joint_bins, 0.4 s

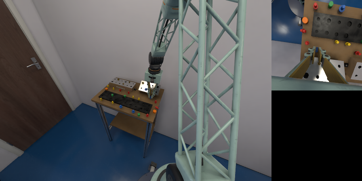R joints 17 28 123 -1 29 28, 622 -184 938, 1 -1 -100, 70 71 0, 11. Torso joints 82. Base. Head -21 39. Camera 60 179 1523, 72 -28 -63, -36 -93 0

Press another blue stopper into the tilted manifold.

125 110 138 94 111 162 9 128 128 128 128 128 128
